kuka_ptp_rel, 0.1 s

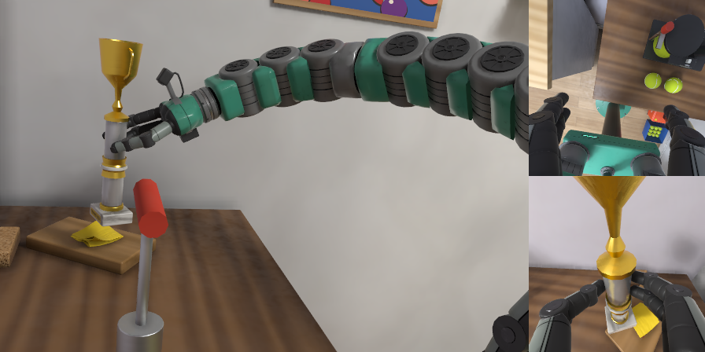R joints 6 12 34 10 15 19 7, 702 -685 224, 89 11 -45, 12 -99 0, 31, tips 0 -23 144, 12 25 146, -12 25 146. L joints -15 5 -2 17 4 32 115, 530 58 289, 0 0 -100, 14 -99 0, 126, tips 0 75 145, 12 -74 147, -12 -74 147. Camera 742 144 426, -33 -90 -27, -94 31 13

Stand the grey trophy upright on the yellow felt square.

R: PTP_REL {A1 0.69, A2 1.46, A3 -0.72, A4 -1.30, A5 4.24, A6 1.70, A7 -0.69}
R: GRIP(15.7)
